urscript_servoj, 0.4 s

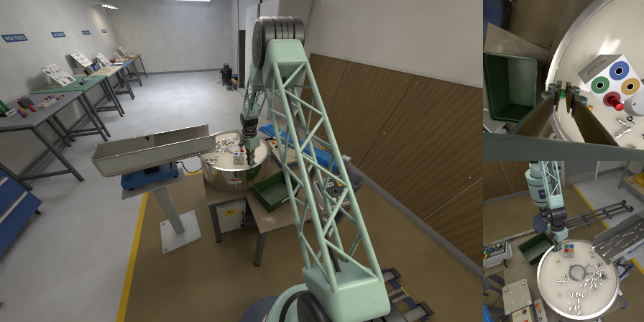R joints 5 52 94 -7 33 73, 875 -97 29, 2 -7 -100, 95 31 0, 12. Torso joints 155. Camera 62 188 769, 74 -20 -64, -26 -97 0
servoj([0.0868, 0.8994, 1.6366, -0.1281, 0.5816, 1.2745])
rq_move(238)
set_torso([0.155])

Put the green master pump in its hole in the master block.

servoj([0.1295, 0.8831, 1.5588, 0.0436, 0.7217, 1.1374])
rq_move(242)
